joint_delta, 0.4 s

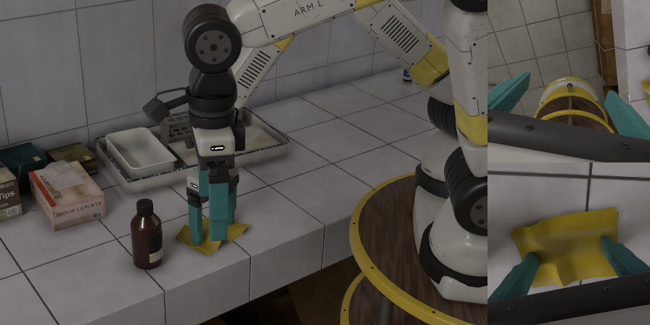R joints -24 44 -10 105 -3 34 49, 576 -8 15, 1 0 -100, -49 -87 0, 91. L joints 6 9 -14 99 -7 69 2, 500 344 292, 0 0 -100, 35 -94 0, 110. Camera 313 1186 841, 14 -87 -48, -98 -17 2

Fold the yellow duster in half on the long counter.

R500501502506503493500489
